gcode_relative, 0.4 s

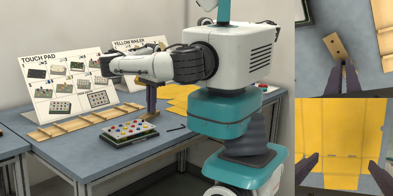R 332 -347 950, 0 0 -100, -97 23 0, 126. L 421 -70 855, 0 0 -100, 97 -23 0, 9. Base. Camera -446 1027 1354, 60 -74 -30, -78 -63 0

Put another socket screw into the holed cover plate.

T2 G91 G1 X-0.3 Y0.4 Z3.4 A0.1 B0.1 C0.9 S6.1
